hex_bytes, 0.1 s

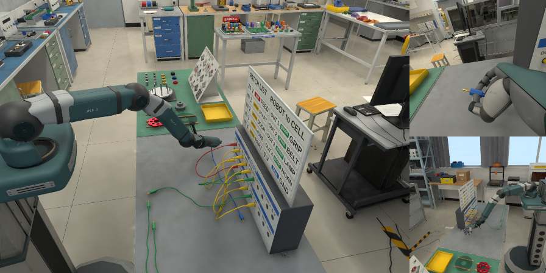R 47 837 1116, 3 64 77, 99 8 -11, 2, tips 17 34 106, 19 58 108, 7 45 63. Base. Camera 889, 1 58 81, 100 -1 0

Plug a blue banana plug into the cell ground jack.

85F7E27847F58938B4FFF800800800800800800800800800800800800
